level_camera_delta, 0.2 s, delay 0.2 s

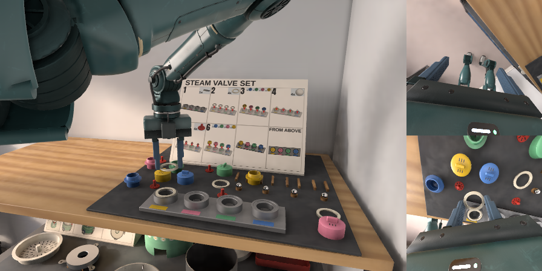R -89 241 625, -1 100 1, 98 1 20, 45. L -595 85 495, 0 100 0, 96 0 28, 110. Base. Camera 1141, 0 26 97, 100 1 0

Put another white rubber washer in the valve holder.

R541501449499503500491 L500500500500500500500 B500500500
